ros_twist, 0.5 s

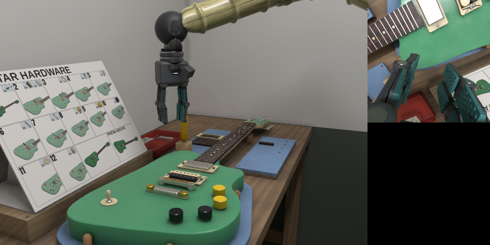R 812 -320 163, 0 1 -100, 76 64 0, 41. Base. Camera 469 568 379, 32 -92 -24, -94 -33 0

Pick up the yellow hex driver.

twist: {linear: {x: 0.020, y: -0.218, z: 0.021}, angular: {x: -0.01, y: -0.01, z: -0.17}}
gripper: {position: 0.044}
cmd_vel: {linear: {x: 0.000, y: 0.000}, angular: {z: 0.000}}
